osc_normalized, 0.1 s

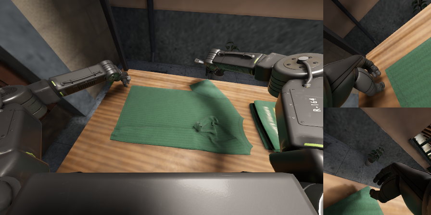R 702 -301 900, 9 -6 -99, 82 -57 11, 18, tips 13 27 103, 18 57 105, 3 59 105, -10 61 102, -23 62 91. L 623 217 880, 0 0 -100, -100 4 0, 19, tips 13 -26 103, 17 -57 105, 4 -59 105, -10 -61 102, -23 -63 92. Base. Head 0 56. Camera 126 0 1362, 56 0 -83, 0 -100 0

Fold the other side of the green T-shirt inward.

[-0.011, -0.020, -0.044, 0.008, 0.007, -0.035, 0.27, 0.000, 0.000, 0.000, 0.000, 0.000, 0.000, 0.000, 0.000, 0.000, 0.000, 0.000, 0.000, 0.000, 0.000, 0.000, 0.015, -0.025, -0.026, 0.000, -0.004, -0.020, 0.28, 0.000, 0.000, 0.000, 0.000, 0.000, 0.000, 0.000, 0.000, 0.000, 0.000, 0.000, 0.000, 0.000, 0.000, 0.000, 0.000, 0.000, 0.000, 0.000, 0.000]
